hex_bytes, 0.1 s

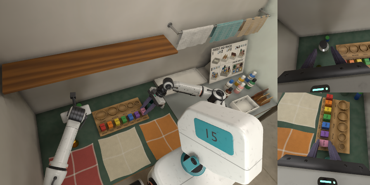R 148 969 604, -45 87 -22, -44 0 90, 37. L -252 839 483, -27 82 51, 88 0 47, 61. Base. Camera 1792, 9 79 61, 99 -12 0

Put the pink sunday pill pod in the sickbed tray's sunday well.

7E9801828800800800C0F800800800800800800853800800800
